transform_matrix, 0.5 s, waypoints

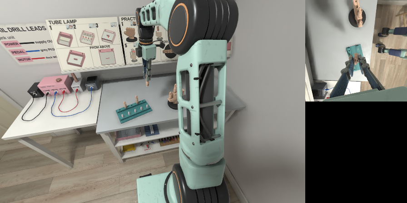R 568 52 281, 0 1 -100, -95 -32 0, 17. Camera -1 121 663, 68 -12 -72, -18 -98 0
matrix: 0.324 -0.946 -0.004 0.568 -0.946 -0.324 0.007 0.052 -0.008 0.001 -1.000 0.281; gripper: 0.017

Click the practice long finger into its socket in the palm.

matrix: 0.332 -0.943 -0.004 0.570 -0.943 -0.332 0.003 -0.144 -0.004 0.003 -1.000 0.296; gripper: 0.000
